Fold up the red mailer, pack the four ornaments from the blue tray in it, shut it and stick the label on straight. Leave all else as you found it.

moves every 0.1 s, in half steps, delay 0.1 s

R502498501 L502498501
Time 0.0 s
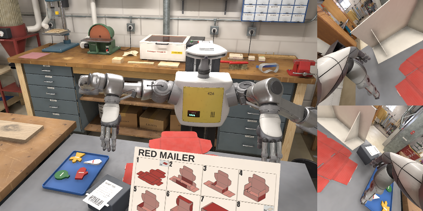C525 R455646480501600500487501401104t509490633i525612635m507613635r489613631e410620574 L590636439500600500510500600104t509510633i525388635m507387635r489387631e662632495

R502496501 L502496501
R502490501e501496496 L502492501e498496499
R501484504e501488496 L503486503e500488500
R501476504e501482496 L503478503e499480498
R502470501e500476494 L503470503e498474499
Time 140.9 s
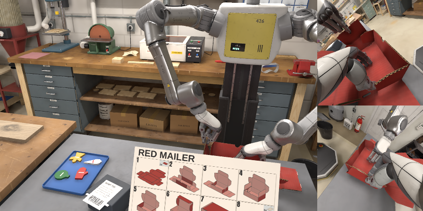C525 R551649481483598507592519467000t517541634i518554635m507548568r488547560e494529525 L592674470498600500597501476060t512487634i525411635m506411635r489411631e677562472

R523504492510500537500t504530486e620462438
R519510493512500536500t504530486e604488450 Lm501501500
R511518495512500536500t504530486e598508456
R505518495510500528500t504530486e574514469
R501510496504500515500t504530486e537510485
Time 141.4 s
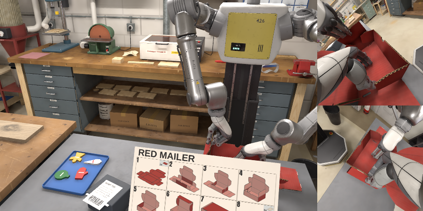C525 R554651480453587517581550470000t517541634i518554635m507548568r488547560e523520510 L592674470499600499597501476058t513486634i525412635m507411635r489411631e677562472

Rt504530486e513508494 Lm500501500
Rt504530486 Li500499500
Rt504530486
R498510499501500504500t504530486
R496526501502500508500t504530486e512530490 Lt500497500m499502501
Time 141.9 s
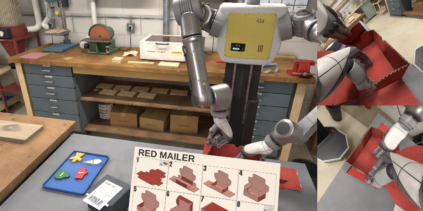C525 R554652480450585518579553470000t517541634i518554635m507548568r488547560e528521508 L592674470499600499597501475058t513486634i525412635m507411635r489411631e677562471

R494538502503500510500t504530486e513542488
R492542502503500510500t504530486e512542490
R492542502502500508500t504530486
R493540504504498507500t504530486
R495530504502498506500t504530486e507536494
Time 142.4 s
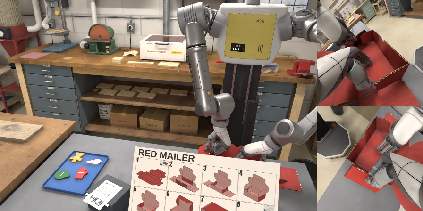C525 R552661481443580520575560472000t517542634i518554635m507548568r488547560e532529506 L592674470498600499597501475059t512487634i525411635m506412635r489411631e677562471

R499516502t504530486e499520498
R501506502500500500500t504530486 Li500501500
Rt504530486
Rt504530486
Rt504530486
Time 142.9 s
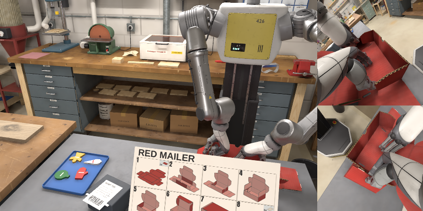C525 R551665481441578520573562473000t517542634i518554635m507548568r488547560e533533505 L592674470498600499597501475059t512487634i525412635m506412635r489411631e677562472

Rt504530486
R504490501499500496500t504530486
R510472499497500490500t504530486e465492510
R516462500496500487500t504530486e452484515
R520460498496500487500t504530486e452492515 Lm500501500
R518464499495500483500t504530486e439502521
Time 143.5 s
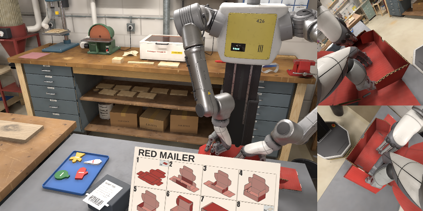C525 R553660481446582518577557471000t517542634i518555635m507548568r488547560e528530507 L592674470498600500597501475059t512487634i525412635m507412635r489411631e677562472

R510470499494502477500t504530486e419512531
R490478503492502473500t503530486e398522545 Lm499501500
R467484509492500471500t503530486 Lt500497501
R452492515491500469500t503530486
R449502518491500467500t503530486
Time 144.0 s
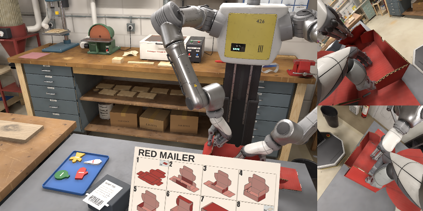C525 R554652480464592513587538468000t517542634i518555635m507548568r488547560e506531517 L592674470499600499597501475058t513486634i525412635m506412635r489411631e677562471

R458506514493500475500t502516494i503485494
R479504508497500488500t500501500i500501500 Lt500498500
Rt500499500 Li500499500
hold
Rt500500499i499500499 Lm500499500
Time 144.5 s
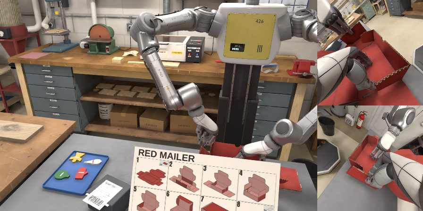C525 R547653483480598507592521467000t517540634i518557636m507548568r488547560e487541530 L592674470499600500597501475058t512487634i525413635m506413635r489411631e677561471

Rt500500499
Rt499496500i499505500m500500501
Rt499491500i499512500m500501504r500498505 Lm501499501
Rt498489500i498514500m500499507r500499505
Rt498490500i499512500m500499504r500499506 Li500499501
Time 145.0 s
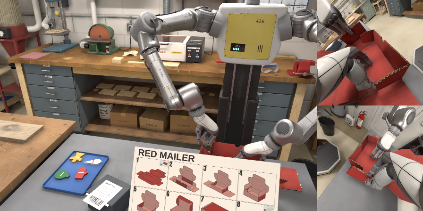C525 R547653483480598508592521467004t516535634i517562635m507549570r488546561e487541530 L592674470499600500597501475058t513486634i525412635m506412635r489411631e677561471

Rt499495500m500498505r501499505
Rt500499500m500498504r501499505
R502484499m500499504r500499504
R502458499r500499502
R506448500499500498500t500498500i500502500m500501502
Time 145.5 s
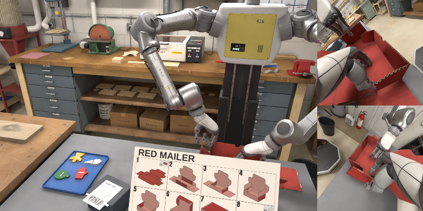C525 R547652483480598508592521467017t515527634i516574635m507546578r489544570e487540531 L592674470498600500597501475058t513486634i525412636m507412635r489411631e677562471

R511458501498500494500 Li500498500
R514472498497500488500t499496500i500504500 Lt500498500
R517486495495500483500t499495500i500505500
R519496495494500479500i500503500 Li500498499
R519496495494502477500t499495500i500505500 Lm500498500
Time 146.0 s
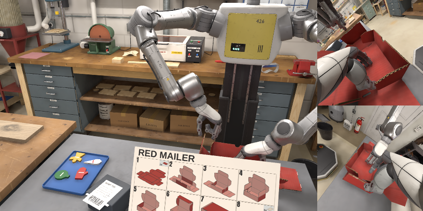C525 R551642482488599505593513466024t514523634i516579635m507547580r489544571e483537535 L592674470498600500597502475058t513486634i525412636m507412635r489411631e677562472

R513498496493502483500t499494500i500506500
R508500498496500493500 Lt500498501i500501500m500498501
hold
hold
hold
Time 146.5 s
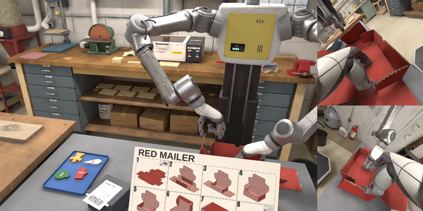C525 R554641481500600501594501466034t513516634i516586635m507547580r489544571e479545539 L592674470499600499597501475059t512487634i525411635m507412635r489411631e677562471

R500500500 L503500503
L505480503
L505446503t500501500
L509416504m500501499
L514404504
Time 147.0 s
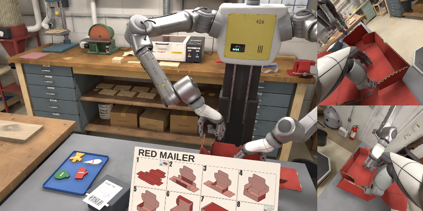C525 R554642480500600501594501466034t513516634i516586635m507547580r489544571e479545540 L593669470498600500597502475058t513485635i525411635m507410636r489411631e679557471

R507500504t500499500i500501500 L517404501502498499500t500502499i500499500m500499499r500498500
R540516493499500498500t500498500i500502500 L519434495508488500500t500503499i500498500m500498500
R572536484t500499500i500501500 L520470488517476501500
R583554479499500498500t500498500i500502500 L520490484519470501500t499503500i500497500m500497500r500497500
R573566480 L521496486519470501500t500501500i500499500m500499500r500498500
